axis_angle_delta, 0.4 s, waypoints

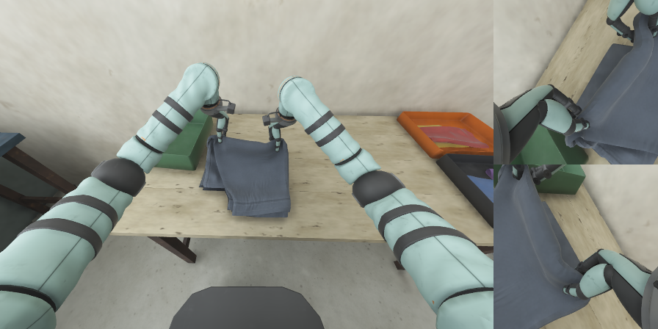R 579 -100 919, -35 -9 -93, 90 23 -36, 5, tips 13 26 105, 20 43 106, 5 44 106. L 598 86 942, -35 10 -93, -90 25 36, 2, tips 15 -26 106, 18 -42 105, 2 -40 105. Base. Head 0 40. Camera 170 0 1318, 64 0 -77, 0 -100 0

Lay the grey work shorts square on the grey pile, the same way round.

right position: 2.8 -0.1 -2.4; rotation: -0.21 0.98 0.07 3.4; gripper: 0.0; thumb: 0.2 2.7 -1.1; index: -0.4 -1.5 -0.7; middle: -0.1 -1.0 -0.5
left position: 3.2 0.0 -3.0; rotation: 0.36 0.93 -0.01 3.6; gripper: 0.0; thumb: 0.1 -2.8 -1.1; index: -0.2 1.6 -0.8; middle: 0.2 0.7 -0.4
base: 0.0 0.0 0.0
